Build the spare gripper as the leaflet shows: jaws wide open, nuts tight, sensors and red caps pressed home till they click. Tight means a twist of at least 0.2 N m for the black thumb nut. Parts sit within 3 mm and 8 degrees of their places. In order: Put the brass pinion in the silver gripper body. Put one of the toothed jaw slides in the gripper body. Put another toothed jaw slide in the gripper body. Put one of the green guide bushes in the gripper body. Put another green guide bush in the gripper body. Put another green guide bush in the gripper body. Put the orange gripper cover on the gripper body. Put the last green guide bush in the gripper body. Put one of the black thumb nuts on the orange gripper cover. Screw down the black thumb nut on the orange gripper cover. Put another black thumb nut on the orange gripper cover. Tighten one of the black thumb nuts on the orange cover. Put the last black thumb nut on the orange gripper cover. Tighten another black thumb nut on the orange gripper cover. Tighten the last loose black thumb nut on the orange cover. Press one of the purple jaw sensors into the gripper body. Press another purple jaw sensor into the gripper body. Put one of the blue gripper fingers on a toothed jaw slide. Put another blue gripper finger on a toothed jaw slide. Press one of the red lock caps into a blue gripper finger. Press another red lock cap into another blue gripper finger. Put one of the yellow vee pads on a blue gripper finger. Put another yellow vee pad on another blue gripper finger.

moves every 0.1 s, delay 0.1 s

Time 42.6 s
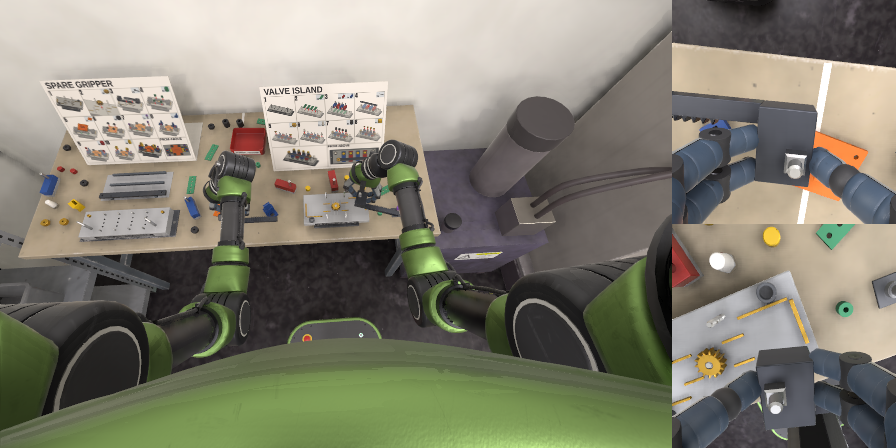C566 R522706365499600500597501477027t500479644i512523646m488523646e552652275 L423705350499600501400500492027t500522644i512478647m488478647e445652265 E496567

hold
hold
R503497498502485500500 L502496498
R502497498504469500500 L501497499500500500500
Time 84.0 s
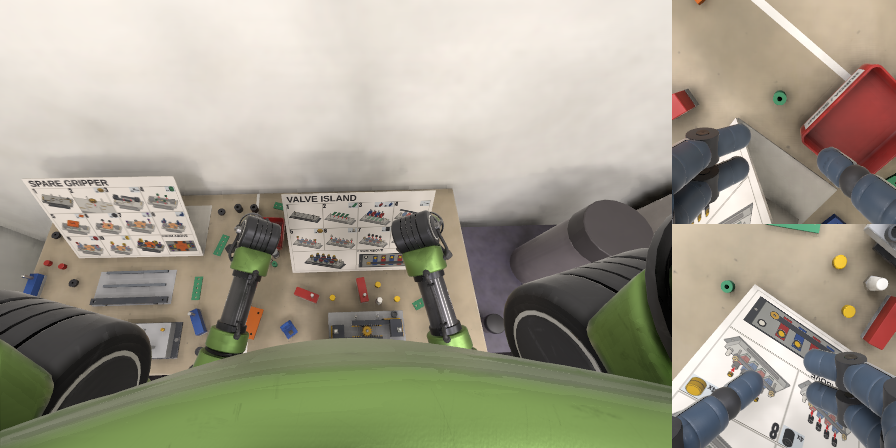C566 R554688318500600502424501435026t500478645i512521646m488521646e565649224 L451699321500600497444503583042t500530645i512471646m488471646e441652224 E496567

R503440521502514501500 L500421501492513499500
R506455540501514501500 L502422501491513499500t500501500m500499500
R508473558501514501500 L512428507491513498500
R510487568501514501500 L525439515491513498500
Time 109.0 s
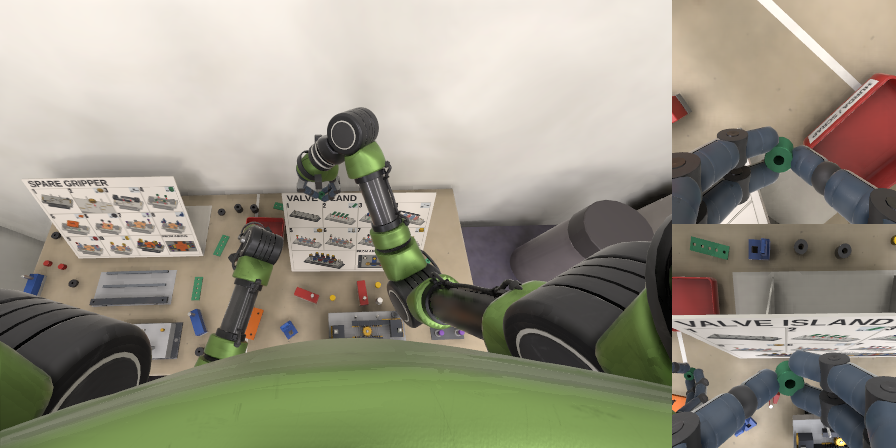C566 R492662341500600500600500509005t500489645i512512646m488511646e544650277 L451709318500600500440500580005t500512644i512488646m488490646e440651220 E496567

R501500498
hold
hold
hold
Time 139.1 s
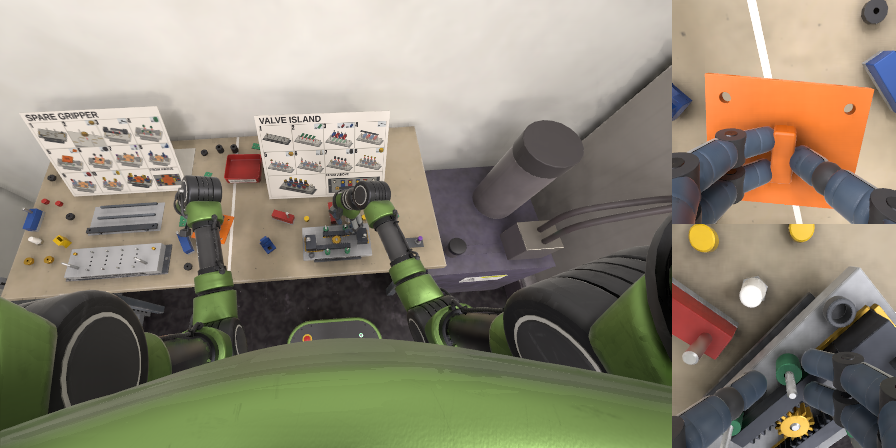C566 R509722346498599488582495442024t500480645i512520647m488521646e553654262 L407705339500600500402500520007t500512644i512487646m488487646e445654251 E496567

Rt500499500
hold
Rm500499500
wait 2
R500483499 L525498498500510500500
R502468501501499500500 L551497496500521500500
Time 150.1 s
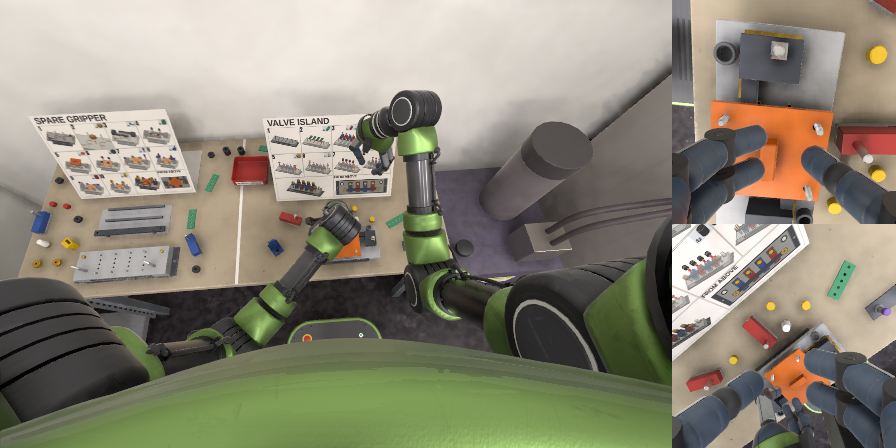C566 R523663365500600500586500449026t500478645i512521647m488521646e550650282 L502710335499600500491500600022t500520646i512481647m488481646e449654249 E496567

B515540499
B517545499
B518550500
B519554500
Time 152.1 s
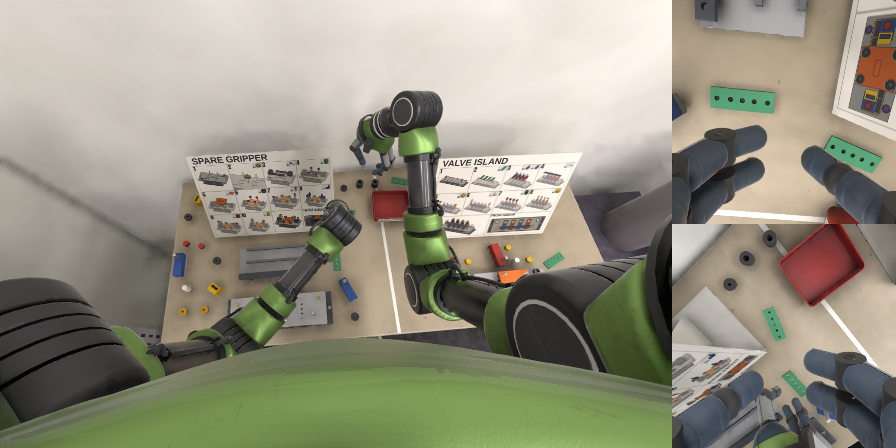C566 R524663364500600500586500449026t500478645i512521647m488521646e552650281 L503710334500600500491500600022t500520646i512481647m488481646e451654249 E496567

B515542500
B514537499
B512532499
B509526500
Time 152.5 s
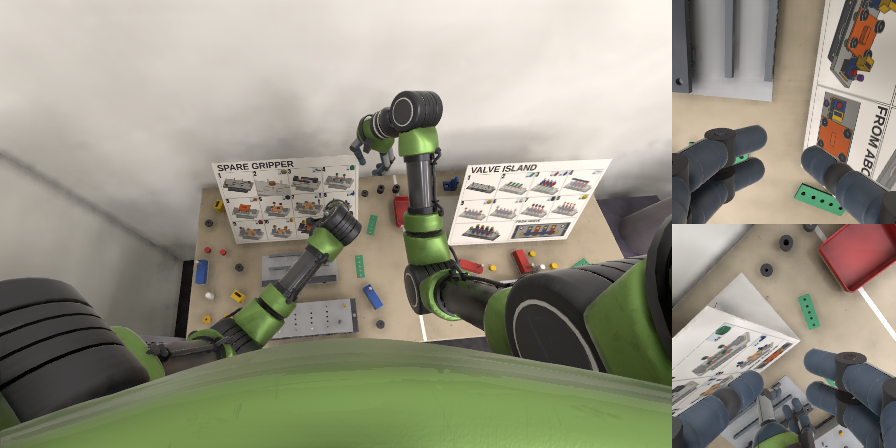C566 R524663364500600500586500449026t500478645i512521647m488521646e552650281 L503710334500600500491500600022t500520646i512481647m488481646e451654249 E496567

B507520500
B505514500
B503508500
hold
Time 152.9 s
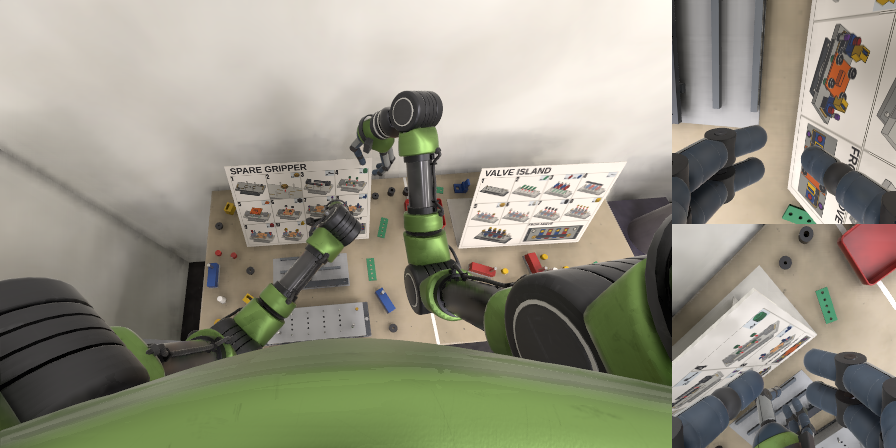C566 R525663364500600500586500449026t500478645i512521647m488521646e553650281 L503710334500600500491500600022t500520646i512481647m488481646e451654249 E496567

hold
R516492515t500497500i500503500m500503500
R528487532t500495500i500504500m500504500
R537498544500505500500t500493500i500506500m500507500
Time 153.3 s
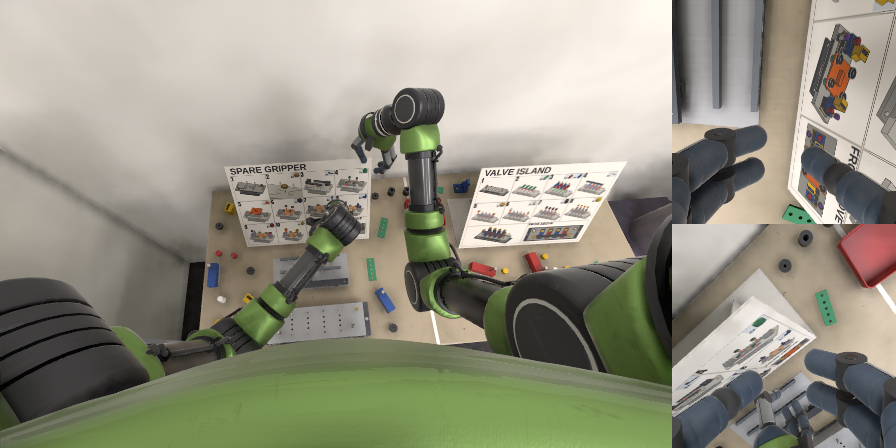C566 R526662367500600500586500449028t500477645i512522647m488522646e551649283 L502710335499600500491500600022t500520646i512481647m488481646e450654250 E496567

R536518544500510500500i500505500m500505500
R525544530500513500500
R514562514501512499500
R507573502501508499500
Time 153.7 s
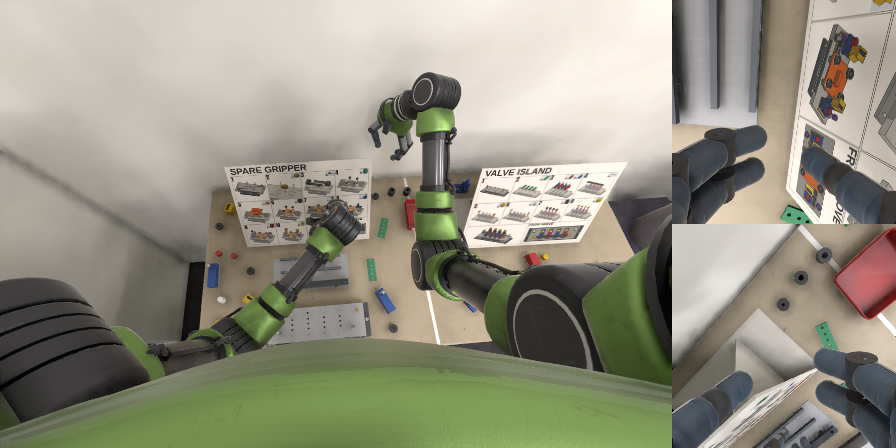C567 R537670380499600499580500440039t500471645i512528647m488528646e555646290 L502710334500600500491500600022t500520646i512481647m488481646e450654249 E496567

R508576498
R516575499
R522573500
R515573500501497500500
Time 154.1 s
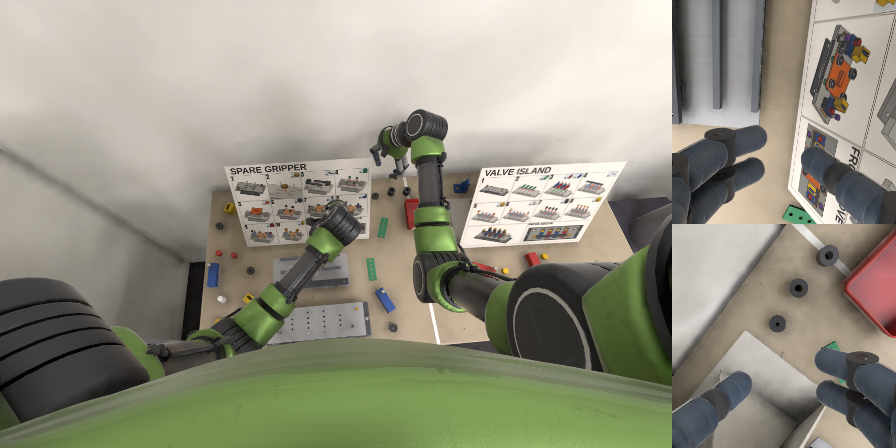C566 R542696382500600499577499436040t500471645i512528647m488528646e556648286 L502710334500600500491500600022t500520646i512481647m488481646e450654249 E496567

R501572498501494500500
R486559496501488500500
R477543495501485500500
R480523496501488500500
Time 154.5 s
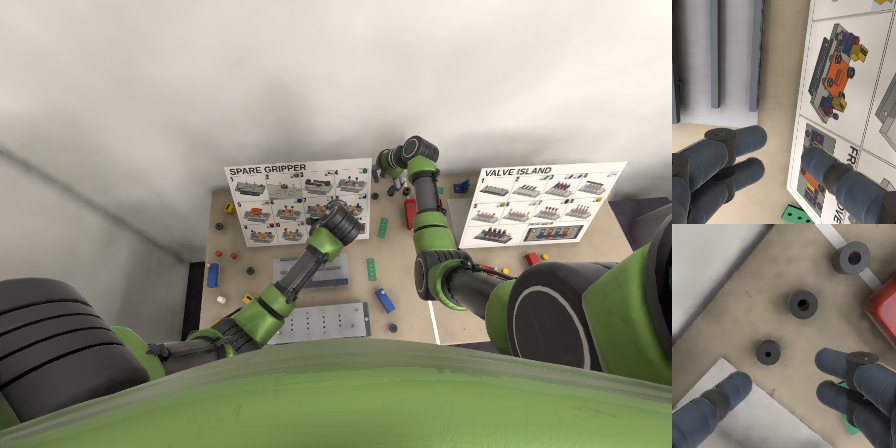C566 R540721381500600499584500446040t500471645i512528647m488528646e556648287 L502710334499600500491500600022t500520646i512481647m488481646e450654249 E496567

hold
R496502498501498500500
hold
hold
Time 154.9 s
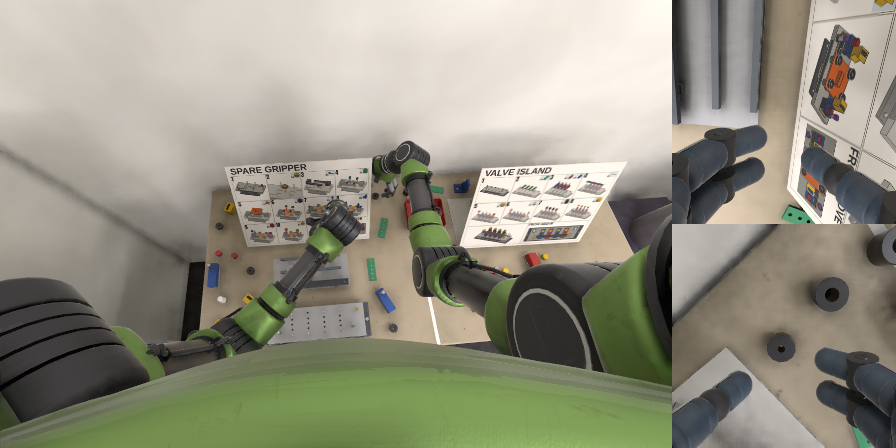C566 R538723381500600500587500450040t500471645i512528647m488528646e555647288 L503710334500600500491500600022t500520646i512481647m488481646e450654249 E496567

R499510501
R498520503
R497529503
R498531502
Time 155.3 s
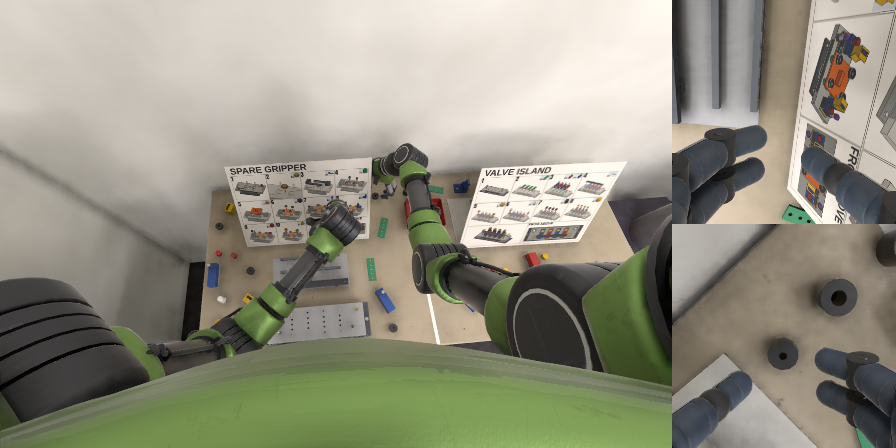C566 R537728382500600500587500450040t500471645i512528647m488528646e555647290 L502710334500600500491500600022t500520646i512481647m488481646e450654249 E496567

R499526499
R500517499
R500508498
R500503499
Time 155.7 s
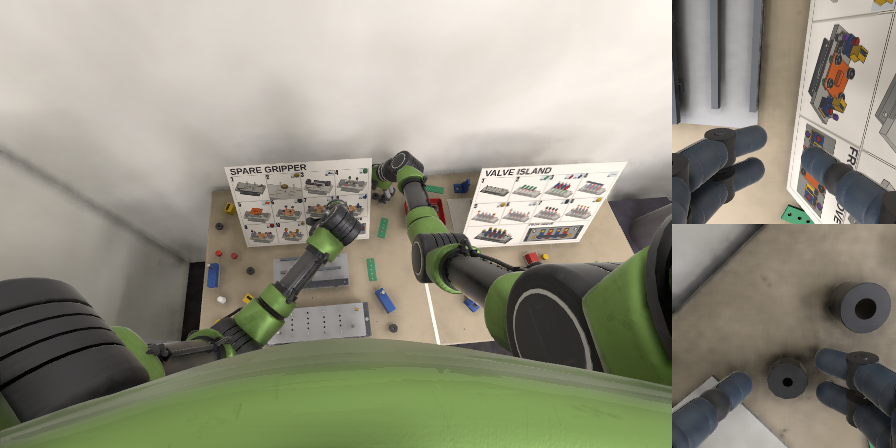C566 R537737382500600500587500450040t500471645i512528647m488528646e555644294 L502710334500600500491500600022t500520646i512481647m488481646e450654249 E496567

hold
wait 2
Rt500504500i500495500m500496500
Rt500505500m500495500
Rt500505500i500495500
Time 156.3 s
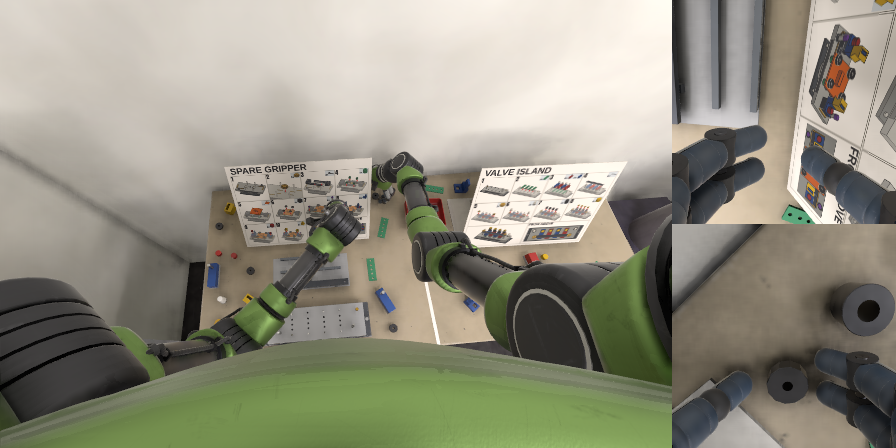C566 R537737382500600500587500450039t500471645i512527647m488527646e555644295 L502710334500600500491500600022t500520646i512481647m488481646e450654249 E496567

Rt500505500i500495500m500495500
Rt500505500i500495500m500495500
Rt500505500i500495500m500495500
Rt500505500i500495500m500495500
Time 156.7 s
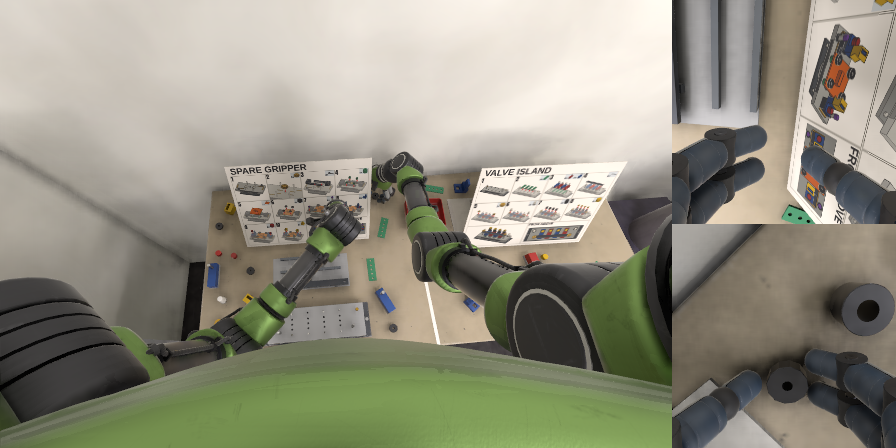C566 R537737382500600500587500450025t500479645i512520647m488521646e555644295 L502710334500600500491500600022t500520646i512481647m488481646e450654249 E496567

Rt500505500i500495500m500495500
Rt500505500i500495500m500495500
Rt500499500i500497500m500501500
Rt500506497i500495498m500495498
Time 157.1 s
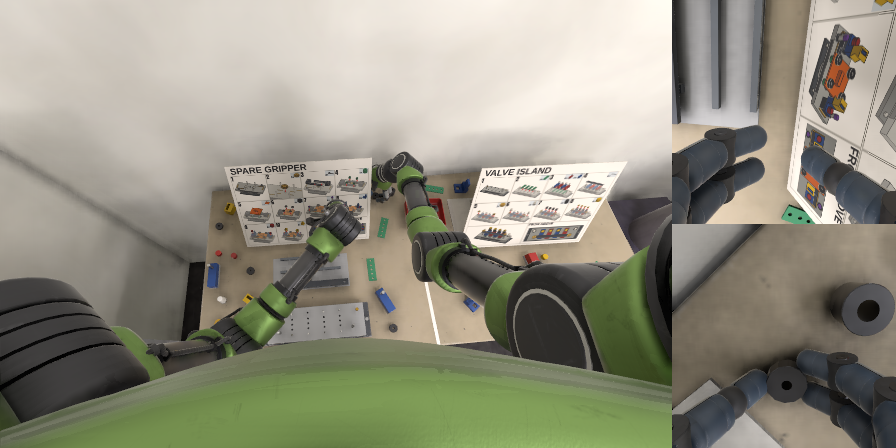C566 R537737382500600500587500450018t500482646i512517647m488517647e555644295 L502710334500600500491500600022t500520646i512481647m488481646e450654249 E496567

Rt500513494i500490496m500490496
Rt500516494i500489496m500488496
Rt500511496i500491496m500491497
hold
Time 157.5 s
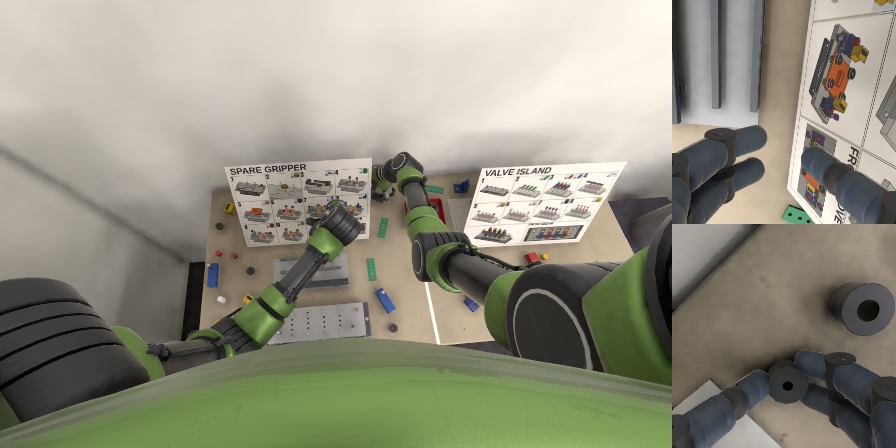C566 R537737382500600500587500450015t500484644i512515647m488516646e555644295 L502710334500600500491500600022t500520646i512481647m488481646e450654249 E496567

Ri500490496
Rt500511496
Rm500490496
hold
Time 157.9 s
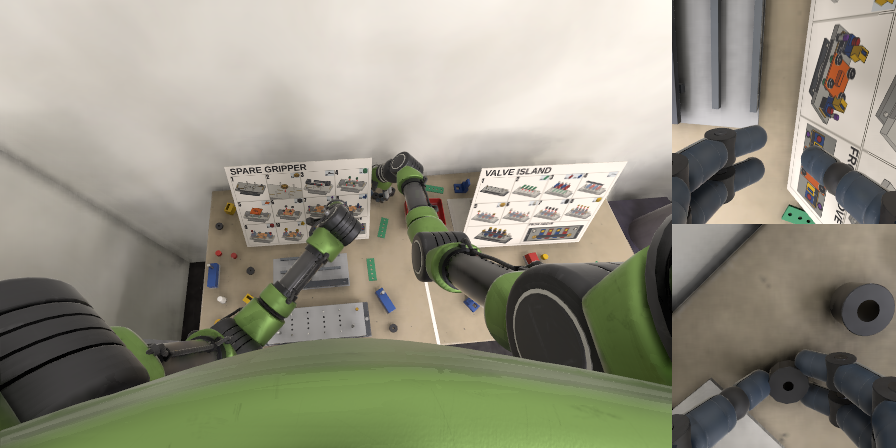C566 R537737382500600500587500450015t500484644i512516646m488516646e555644295 L502710334500600500491500600022t500520646i512481647m488481646e450654249 E496567

Ri500489496
Rt500512496
R499499498t500512495m500490496
Rt500513495m500489496
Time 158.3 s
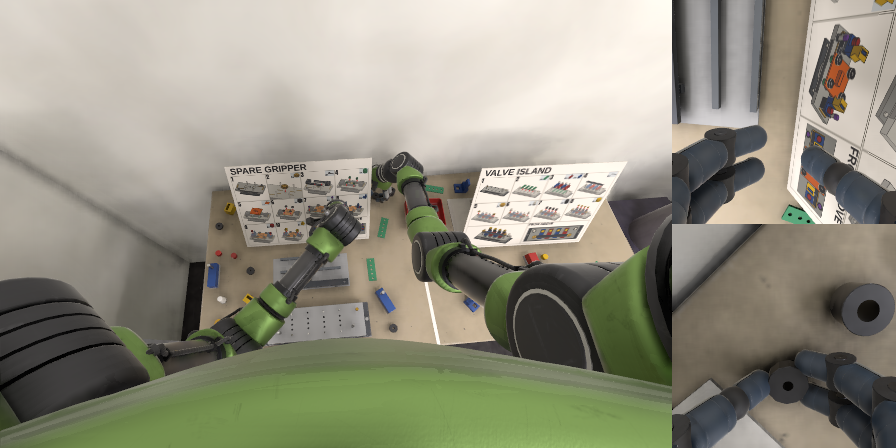C566 R537737382500600500587500450015t500484645i512515646m488516646e555644295 L502710334500600500491500600022t500520646i512481647m488481646e450654249 E496567

Ri500488495
hold
hold
R500484499500499500500t500514494i500488495m500488496
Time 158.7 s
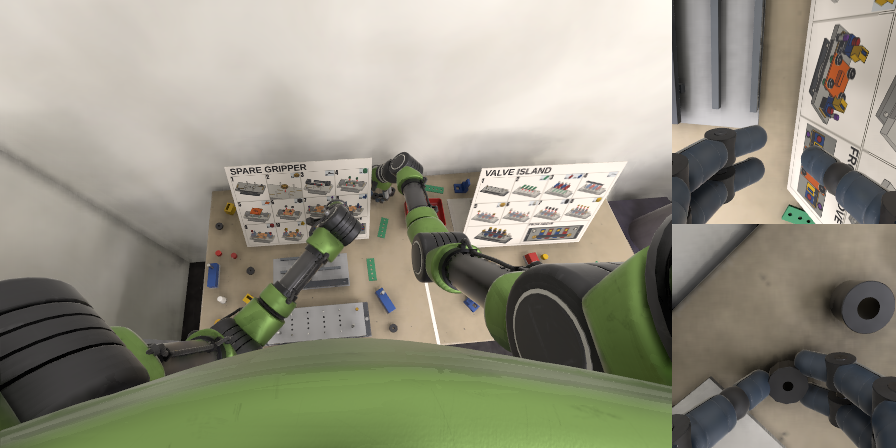C566 R537737382500600500587500450014t500484645i512515646m488516646e555644295 L502710334500600500491500600022t500520646i512481647m488481646e450654249 E496567

R502468499500495500500
R514451495500485500500t500515494i500487495
R525443490500473500500
R526437487500462500500
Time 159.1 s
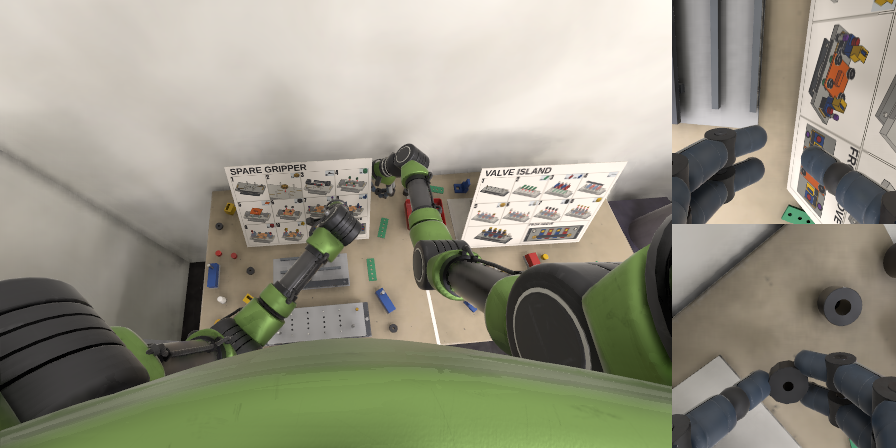C566 R541723381500600501593500464014t500484644i512515646m488516646e557647290 L503710334500600500491500600022t500520646i512481647m488481646e450654249 E496567

R522437485501456500500
R524451480507455498500
R531469474516457497500
R540486468523460494500
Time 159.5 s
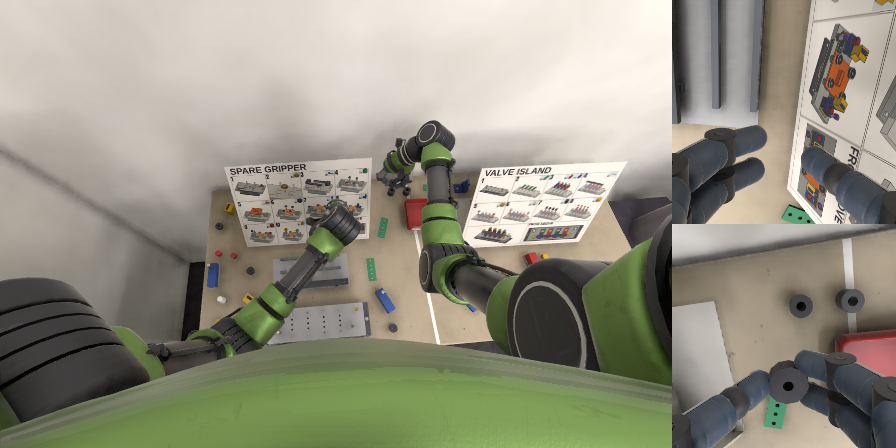C566 R549706376500600506600500509014t500484644i512515646m488516646e559647289 L502710334500600500491500600022t500520646i512481647m488481646e450654249 E496567

R545494465528462490500
R550498463526463484500
R554500462522463479500
R557500461515463474500
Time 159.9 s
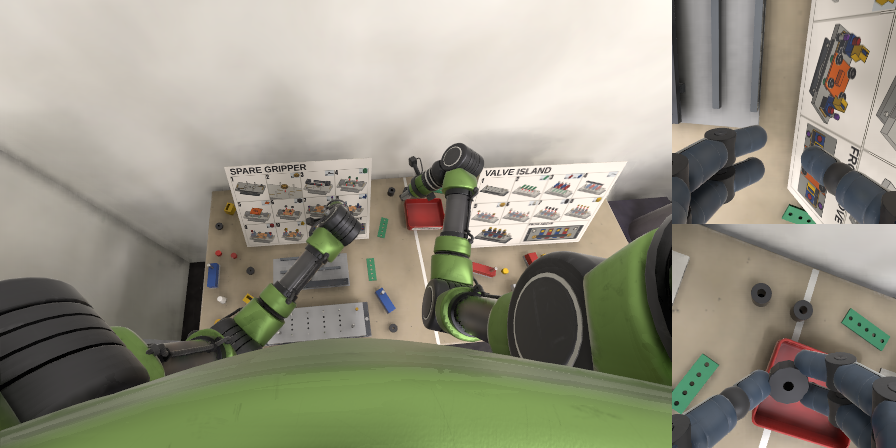C566 R565704365502592538584478549014t500484644i512515646m488516646e560652271 L502710334500600500491500600022t500520646i512481647m488481646e450654249 E496567

R559501461509463470500
R560501461502464468500
R561500461496464467500
R562500461489465468500
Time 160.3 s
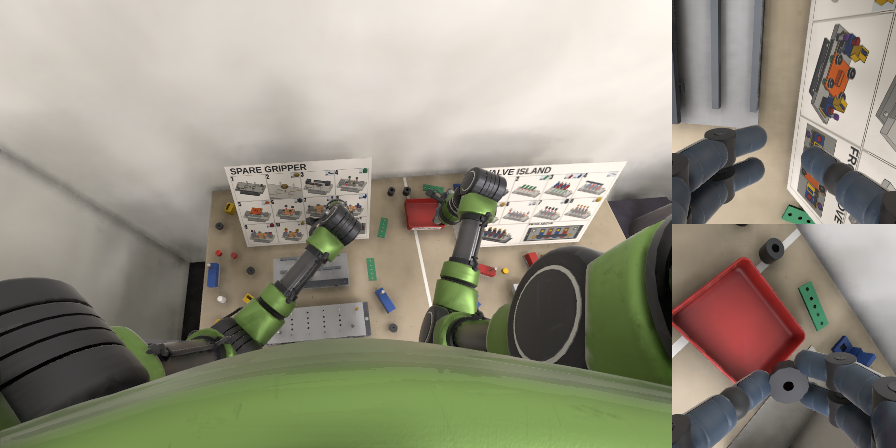C566 R586704353512585551543449575014t500484644i512515646m488516646e558654257 L502710335500600500491500600022t500520646i512481647m488481646e450654249 E496567

R562499461484465469500
R562499462479464473500
R562499463476464477500
R560499464472464485500
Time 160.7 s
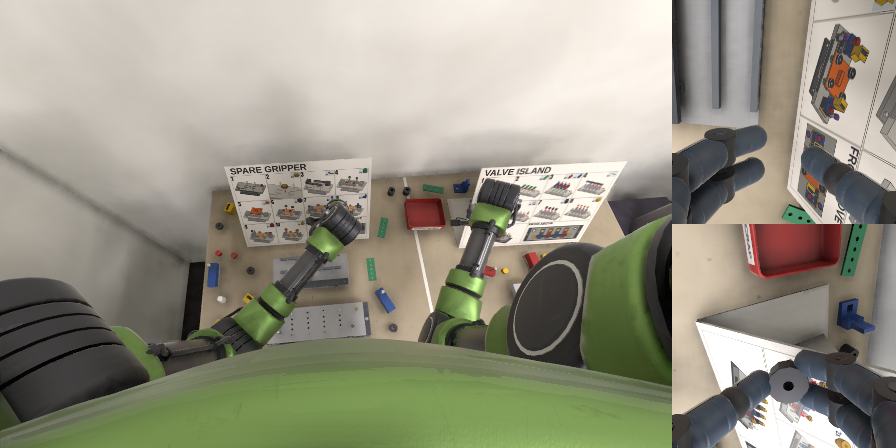C566 R608704340521588543489458590014t500484644i512515646m488516646e556654254 L502710335500600500491500600022t500520646i512481647m488481646e450654250 E496567

R558499466469464493500
R556499469468464503500
R555499470469464509500
R558498468475461511500
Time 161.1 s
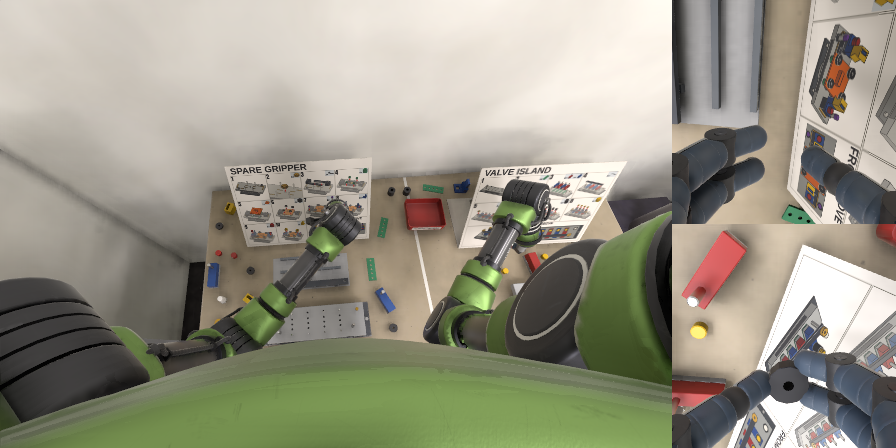C566 R628704328512598518447491584014t500484644i512515646m488516646e561654261 L502710335500600500491500600022t500520646i512481647m488481646e450654250 E496567

R562498464482458510500
R566499459490454506500
R568499456496452502500
R569501456500451500500t500514495m500487495
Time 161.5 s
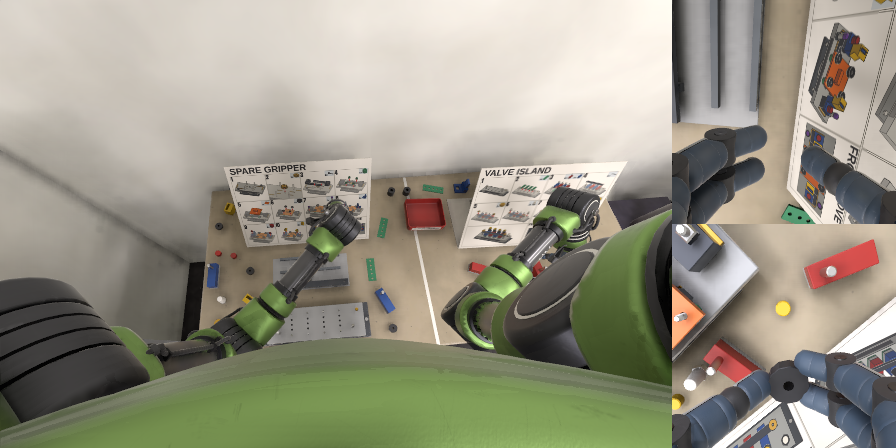C566 R652704313495600499409496542014t500484644i512515646m488516646e572652266 L502710334500600500491500600022t500520646i512481647m488481646e450654249 E496567

R568504457502452499500
R557515465502458498500
R543524474502466497500
R524521485502479498500
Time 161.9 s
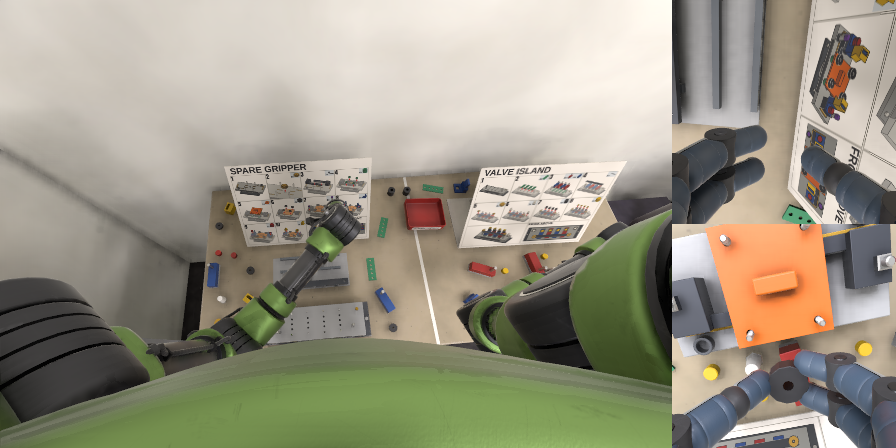C566 R671707302495600499400495496014t500484645i512515646m488516646e578651264 L502710335500600500491500600022t500520646i512481647m488481646e450654250 E496567

R511511493
hold
hold
R499499499500500499500
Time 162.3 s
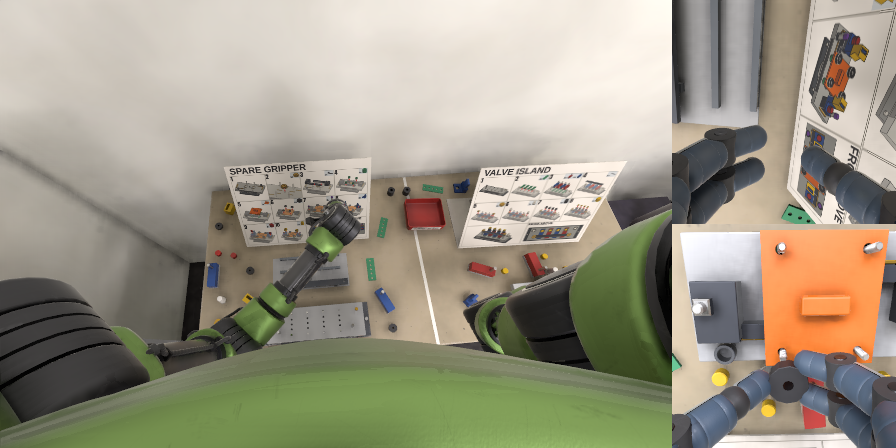C566 R675712299496600499402496483014t500484645i512515646m488516646e580650263 L502710335499600500491500600022t500520646i512481647m488481646e449654249 E496567

hold
hold
R501506498
R501511497500499500500
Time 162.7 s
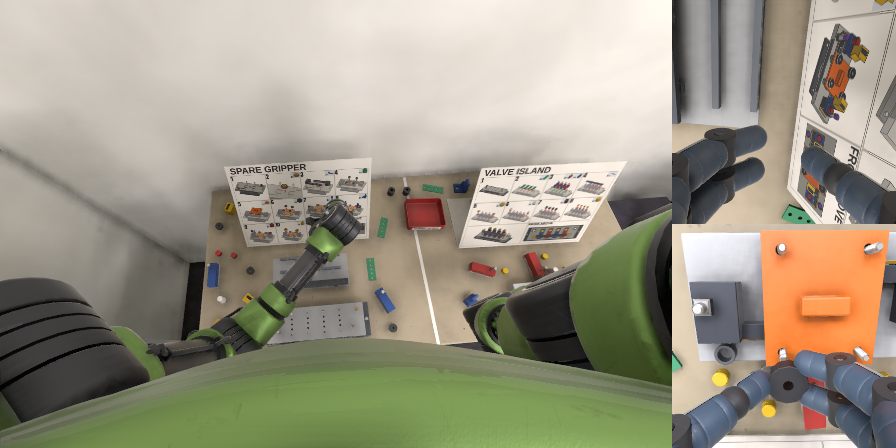C566 R675712300497600499402497483014t500484645i512515646m488516646e580650263 L502710335499600500491500600022t500520646i512481647m488481646e450654250 E496567

R501511497
R500507498
R499506499500500500500
R499506499
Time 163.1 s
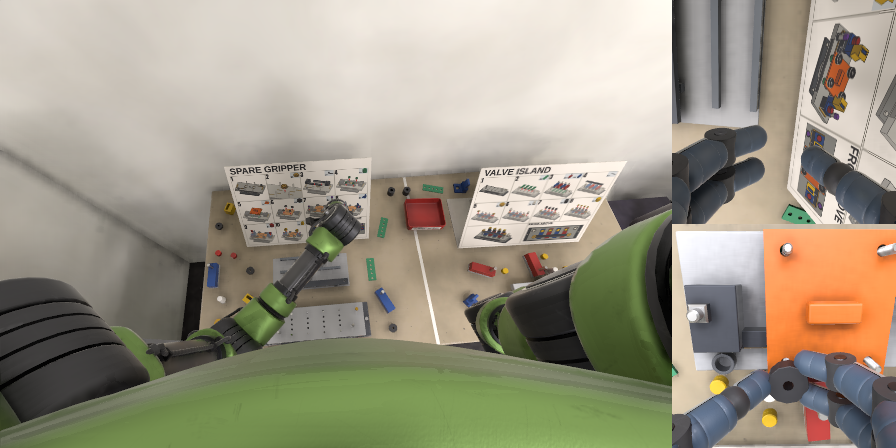C566 R676716299497600499402496482014t500484645i512515646m488516646e581650263 L502710335499600500491500600022t500520646i512481647m488481646e450654249 E496567

R499504499
hold
hold
hold
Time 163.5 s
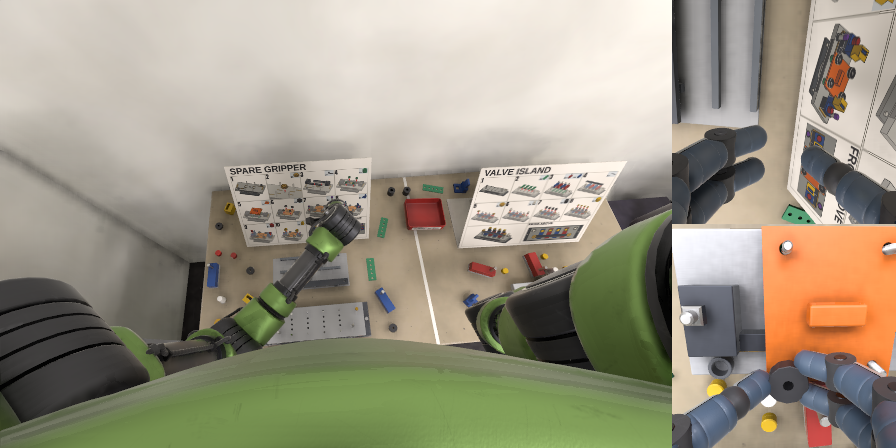C566 R676717299496600499402496482014t500484645i512515646m488516646e581650263 L502710335499600500491500600022t500520646i512481647m488481646e450654249 E496567

R499502499
R499505499
R499506499
R499504499500501501500
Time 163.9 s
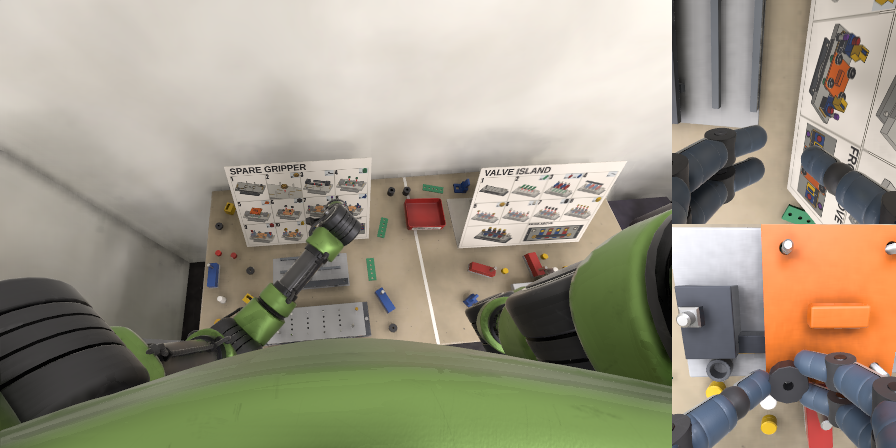C566 R676719299496600499402496482014t500484645i512515646m488516646e581650264 L502710335499600500491500600022t500520646i512481647m488481646e450654250 E496567

R499500499500503504500
R500499499500509507500
R500499499500525506500
R499499498500543504500
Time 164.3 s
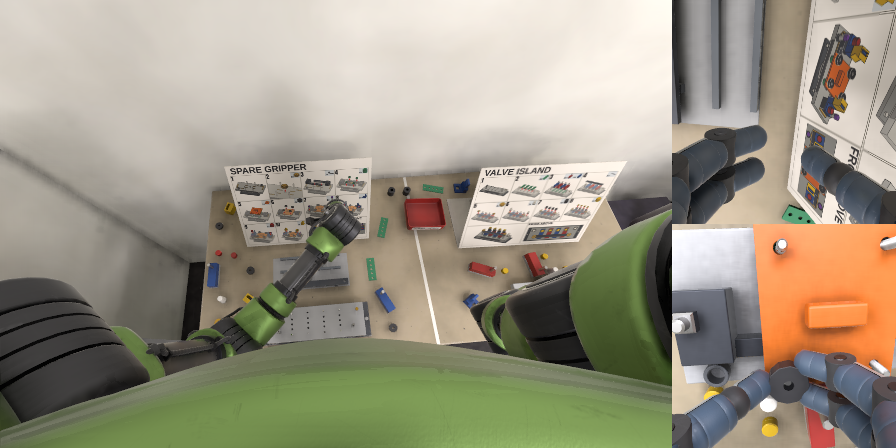C566 R676719299490600500401490494014t500485645i512515646m488516646e585649265 L502710335499600500491500600022t500520646i512481647m488481646e450654250 E496567

R498499498500557501500
R498499498500565500500
R498499498500568500500
R498499499499570500500
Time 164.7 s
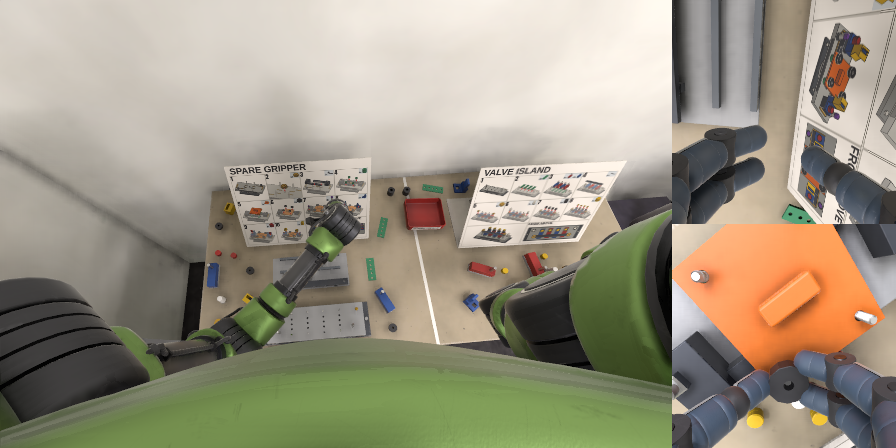C566 R676719299491599506416489553014t500484645i512515646m488516646e588647268 L502710335499600500491500600022t500520646i512481647m488481646e449654250 E496567

R498499499499570500500
R498499499499570500500
R498499500500569500500
R498499500500569501500
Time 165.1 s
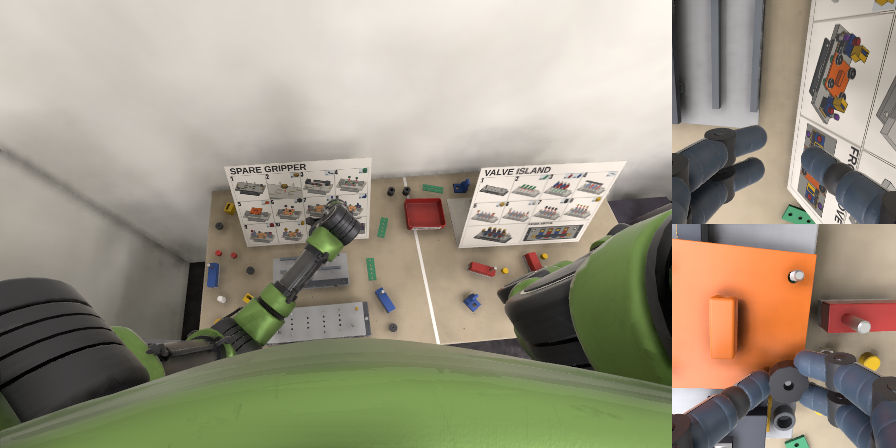C566 R675719298499599511483489598014t500484645i512515646m488516646e596643273 L502710335500600500491500600022t500520646i512481647m488481646e450654250 E496567

R498499501500569501500
R499499501500570501500
R499499501500570501500
R499499501501570501500
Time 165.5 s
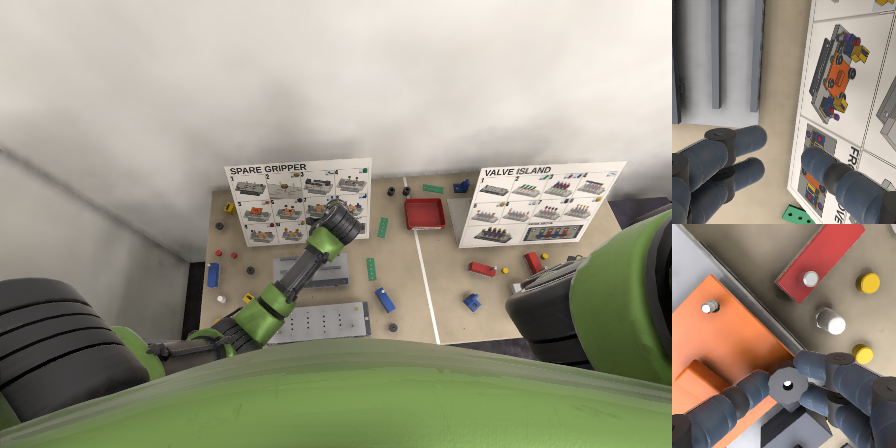C566 R675719299507599508562490578014t500484645i512515646m488515646e605637275 L502710335500600500491500600022t500520646i512481647m488481646e450654250 E496567

R500499501501569500500
R500499501501569500500
R500499501501570500500
R501499501501570500500
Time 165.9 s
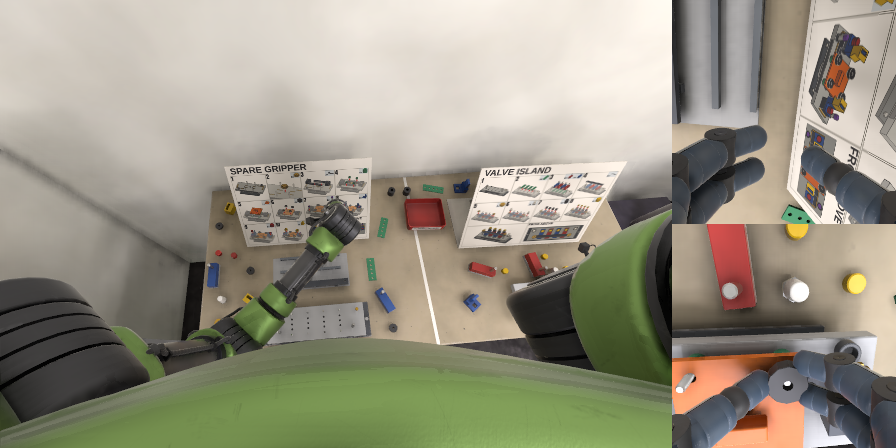C566 R675719299511599500599489507014t500484645i512514646m488515646e609635273 L502710335500600500491500600022t500520646i512481647m488481646e450654250 E496567

R501499501502570500500
R501499500502570499500
R501499500502570499500
R501499500501570499500
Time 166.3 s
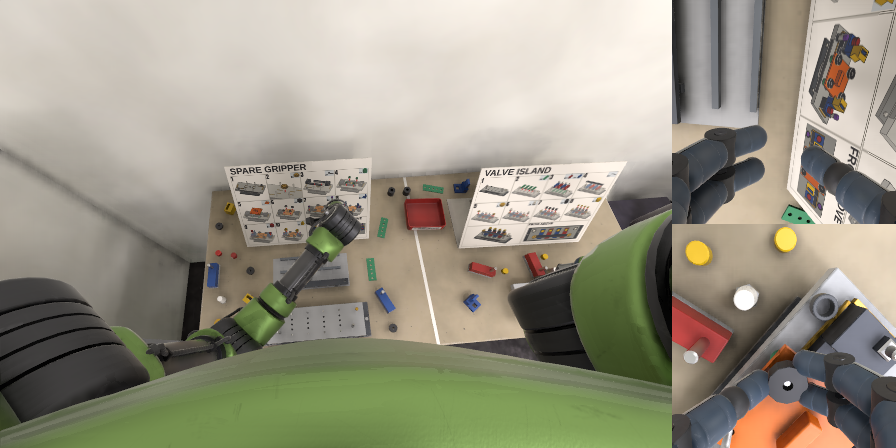C566 R675719299506599491564489424014t500484645i512514646m488515646e602641267 L502710335499600500491500600022t500520646i512481647m488481646e450654249 E496567

R502499499501570499500
R502499499501570499500
R501499498501570499500
R501499498501569499500
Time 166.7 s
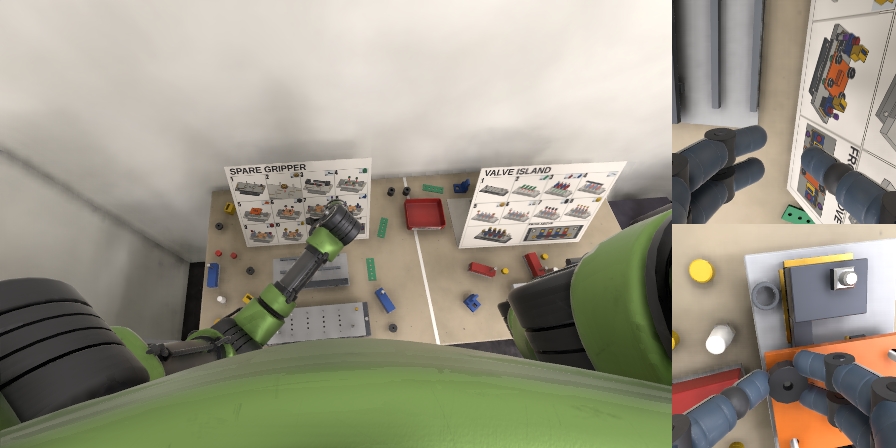C566 R675719299499599489496489401014t500484645i512514646m488515646e595645264 L502710335499600500491500600022t500520646i512481647m488481646e450654249 E496567

R501499498500568498500
R501499498500565498500t500511496i500490496m500490496
R500499498500548498500t500504499i500496499m500496499
R500499499501524498500t500499500i500501500m500501500
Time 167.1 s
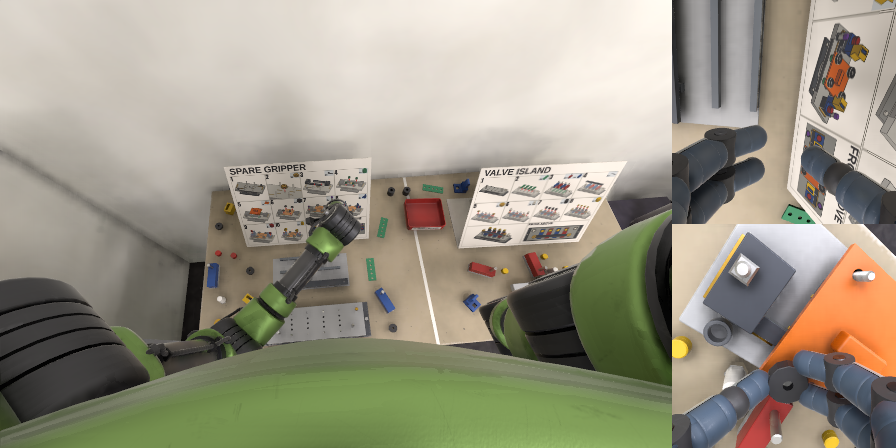C566 R676719299491599493426488434014t500484645i512514646m488515646e587648263 L502710334499600500491500600022t500520646i512481647m488481646e449654249 E496567

R499498499500491499500t500498500i500502500m500502500
R498498499500462500500t500497500i500503500m500503500
R498498500500443500500t500496500i500504500m500504500
R498499500500434500500
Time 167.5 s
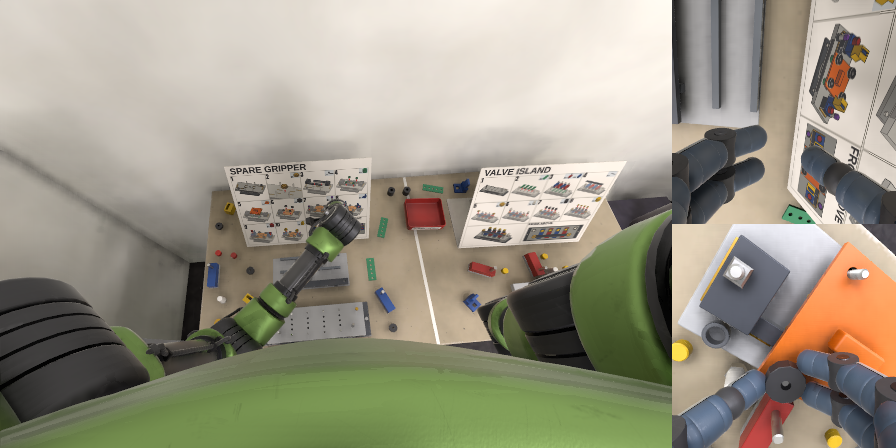C566 R676719299493599491436489424021t500480645i512517646m488518646e587648263 L502710335499600500491500600022t500520646i512481647m488481646e450654250 E496567

R498498500501432500500
R498498500501431500500i500502500
R499498500501431500500
R498498499501431501500t500499500m500501500
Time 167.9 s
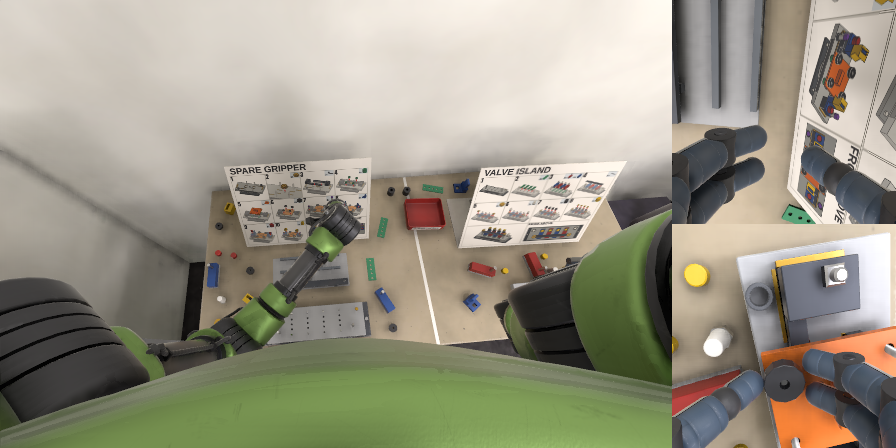C566 R675719299503599489522488403026t500478645i512521647m488521647e596644265 L502710335500600500491500600022t500520646i512481647m488481646e450654250 E496567

R498498499501431501500i500501500
R498498498500431501500
R498499498500431501500i500501500
R498499498500431501500
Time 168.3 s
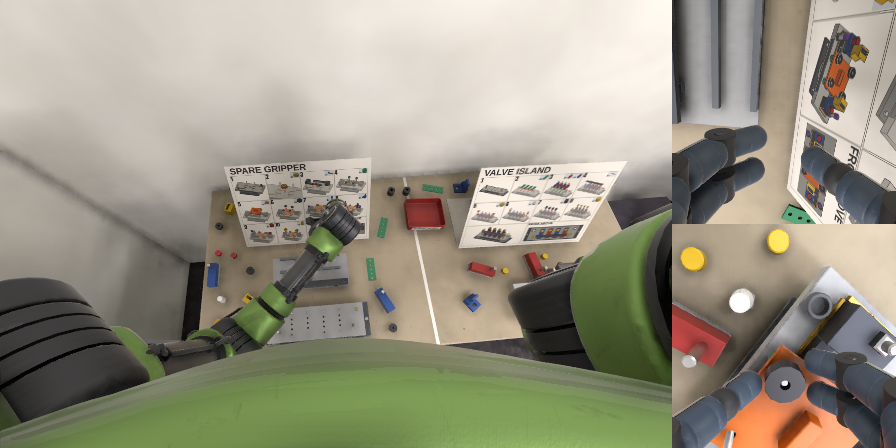C566 R675719299509599494581489443027t500477645i512521647m488522647e603640267 L502710335499600500491500600022t500520646i512481647m488481646e449654249 E496567

R498498498500431501500
R499498498499432501500
R499498498499447501500
R498498498499470501500
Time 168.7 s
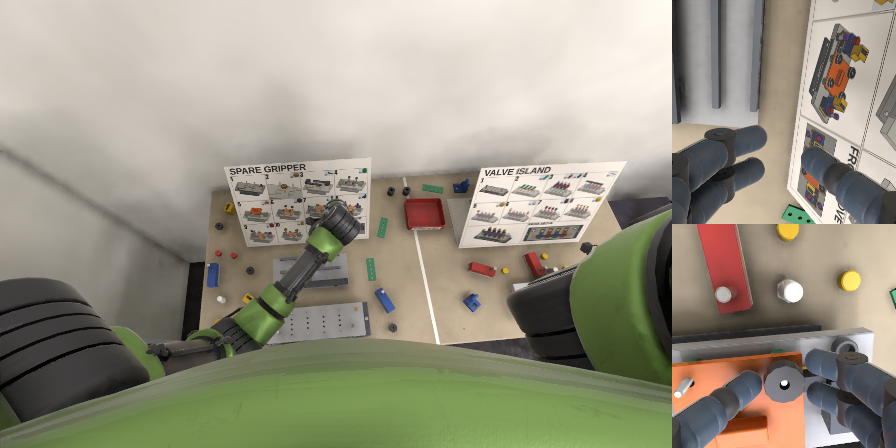C566 R675719299510599503597489521028t500477645i512522647m488522647e608636272 L502710335499600500491500600022t500520646i512481647m488481646e449654249 E496567

hold
hold
hold
R500499499500477499500
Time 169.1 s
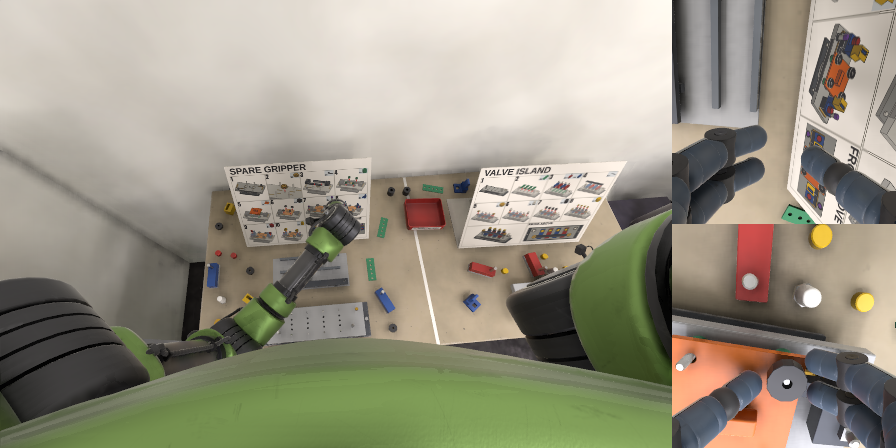C566 R675719299509600504592490537028t500477645i512522647m488522647e609635273 L502710335499600500491500600022t500520646i512481647m488481646e449654249 E496567

R501499498501454499500
R500499498500437500500
R500499498500432500500
R499499498499431500500
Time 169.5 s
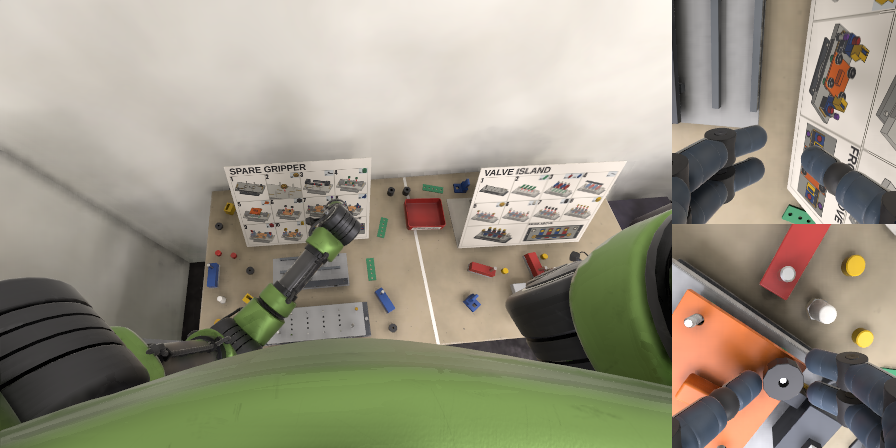C566 R675719299505599510552489585028t500477645i512522647m488522647e605637275 L502710335499600500491500600022t500520646i512481647m488481646e449654249 E496567

R500499498499431499500
R500499498499431499500
R500499499500431499500
R500499499500431500500
